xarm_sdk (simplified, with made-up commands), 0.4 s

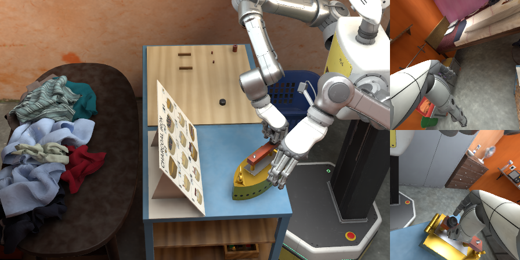R 385 228 176, 0 0 -100, -70 72 0, 23, tips 14 23 134, 17 78 135, 7 47 78, -11 44 69. L 460 603 467, 0 0 -100, -77 -64 0, 104, tips 9 10 133, 25 -112 135, 7 -113 135, -11 -113 131. Base. Camera 797 1433 1446, -8 -70 -71, -100 8 3
right.set_servo_cartesian([385.5, 227.9, 175.5, 179.8, -0.1, -136.0])
right.set_gripper_position(191)
right.move_thumb(14.1, 23.4, 133.8)
right.move_index(16.5, 78.4, 135.3)
right.move_middle(6.9, 47.4, 78.0)
right.move_ring(-10.7, 44.4, 68.9)
left.set_servo_cartesian([459.9, 602.9, 466.7, 179.9, 0.1, -50.3])
left.set_gripper_position(850)
left.move_thumb(8.8, 9.9, 133.1)
left.move_index(24.9, -112.5, 134.8)
left.move_middle(6.5, -112.6, 135.3)
left.move_ring(-11.3, -113.2, 131.3)
base.move(0.0, 0.0, 0.0)

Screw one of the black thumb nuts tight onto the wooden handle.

right.set_servo_cartesian([385.4, 228.0, 175.4, 179.8, -0.2, -127.0])
right.set_gripper_position(190)
right.move_thumb(14.2, 23.3, 133.9)
right.move_index(16.6, 77.3, 135.2)
right.move_middle(6.9, 46.6, 79.5)
right.move_ring(-10.7, 44.3, 70.4)
left.set_servo_cartesian([459.8, 602.7, 466.9, 179.9, 0.2, -50.3])
base.move(0.1, 0.0, 0.0)
